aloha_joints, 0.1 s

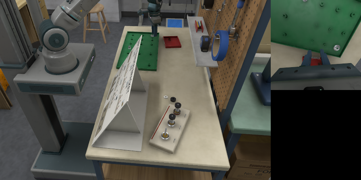R joints -33 49 18 82 -18 49 37, 501 424 898, 4 3 -100, -32 95 2, 28. Torso joints 541. Base. Camera 504 -848 1546, -8 74 -66, 100 9 -1
[-0.574, 0.861, 0.311, 1.429, -0.320, 0.853, 0.654, 0.25, 0.541, 0.000, 0.000, 0.000]

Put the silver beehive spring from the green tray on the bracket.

[-0.603, 0.778, 0.274, 1.585, -0.276, 0.782, 0.820, 0.25, 0.541, 0.000, 0.000, 0.000]
